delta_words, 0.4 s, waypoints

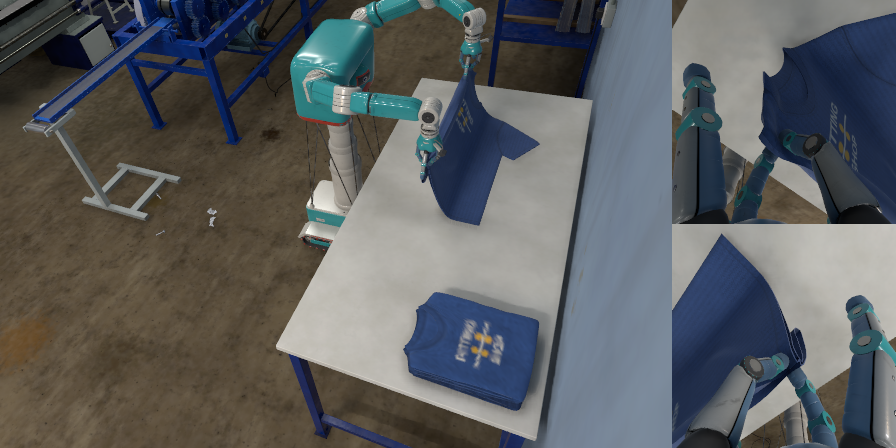R 197 1180 1337, 0 100 0, -92 0 40, 3, tips 0 -3 123, 76 0 122, 0 13 122, -75 0 122. L 438 1180 1912, 0 100 0, 92 0 -39, 1, tips 0 3 123, 84 0 118, 0 -12 123, -76 0 121. Base. Camera 1425, -8 74 67, 99 11 0

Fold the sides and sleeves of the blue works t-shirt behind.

R left 14 down 17 away 6 close 3t500515490i500500500m500478487r499500500 L left 12 down 17 away 5 close 1t500484489i502500499m500523485r500500500 B500500500
